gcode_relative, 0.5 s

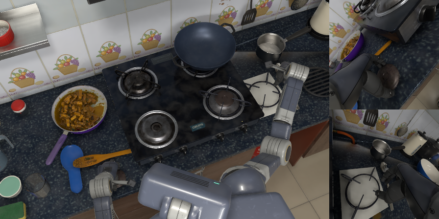R 527 -687 140, 8 9 -99, 73 -68 0, 29, tips 21 25 125, 21 68 125, 4 69 125, -10 36 101, -21 42 98. L 418 112 16, 0 1 -100, -94 34 0, 75, tips 15 -3 125, 24 -93 125, 6 -92 125, -10 -41 57, -22 -41 52. Base. Camera -138 82 1351, 50 -18 -85, -37 -93 -2

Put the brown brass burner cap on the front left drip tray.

T1 G91 G1 X0.0 Y0.0 Z0.0 A0.0 B0.0 C0.0 S29.4
T2 G91 G1 X1.3 Y-1.3 Z103.0 A0.0 B0.0 C0.0 S59.3
T2 M100 (thumb) 1.3 0.6 -0.8
T2 M100 (ring) -0.9 -1.1 -0.9
